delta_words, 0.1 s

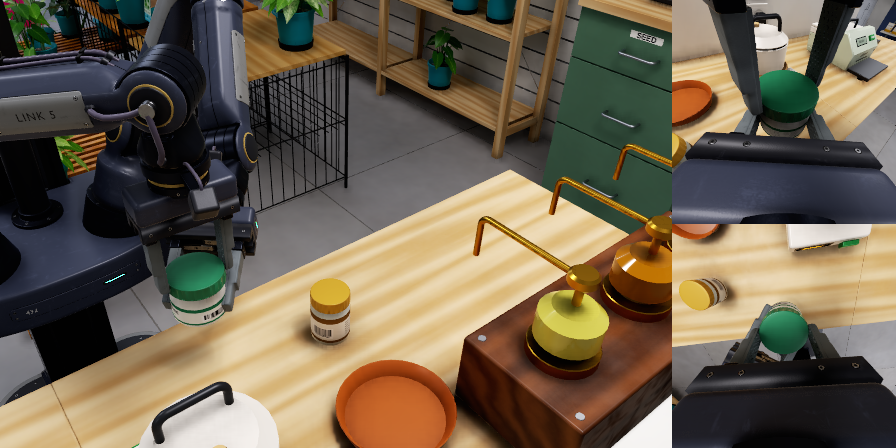R -164 474 555, 0 100 0, -83 0 -56, 68. L -165 520 554, -6 36 -93, -100 0 6, 60. Camera 624, 0 59 80, 100 0 0

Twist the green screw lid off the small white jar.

R up 1 tipaway 0 close 10 L right 0 tipaway 0 close 10
